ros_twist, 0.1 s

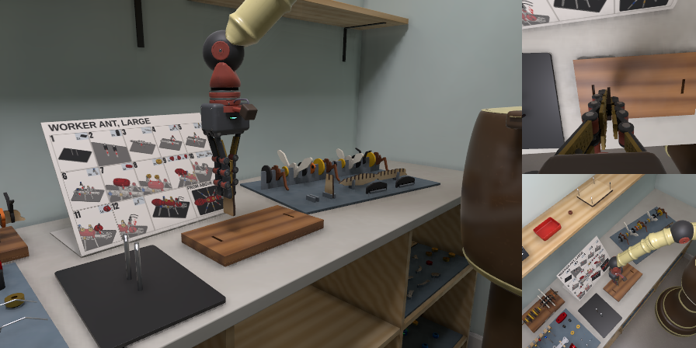R 321 625 128, 0 -1 -100, 33 -94 1, 5. Base. Camera -431 849 338, 90 -36 -23, -37 -93 0

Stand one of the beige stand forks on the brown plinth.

twist: {linear: {x: -0.059, y: 0.094, z: -0.044}, angular: {x: 0.00, y: -0.01, z: 0.11}}
gripper: {position: 0.000}
cmd_vel: {linear: {x: 0.000, y: 0.000}, angular: {z: 0.00}}
